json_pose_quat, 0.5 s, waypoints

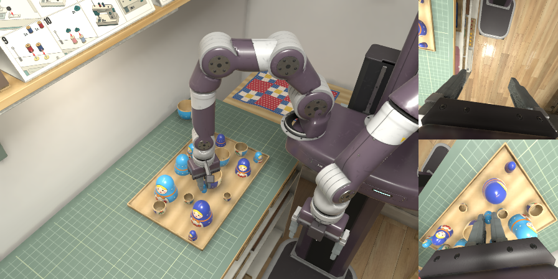R 237 -424 129, 0 0 -100, 84 -55 0, 16. L 350 -29 299, 0 0 -100, 0 100 0, 94. Base. Camera 862 0 1071, -60 -39 -69, -55 84 0
{"right": {"position": [0.237, -0.424, 0.129], "rotation": [0.001, -0.879, -0.476, 0.000], "gripper": 0.016}, "left": {"position": [0.350, -0.029, 0.299], "rotation": [0.001, 0.000, -1.000, -0.001], "gripper": 0.094}, "base": [0.000, 0.000, 0.000]}

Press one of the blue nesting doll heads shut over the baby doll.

{"right": {"position": [0.186, -0.387, 0.122], "rotation": [0.001, -0.706, -0.708, 0.002], "gripper": 0.010}, "left": {"position": [0.349, -0.029, 0.299]}}
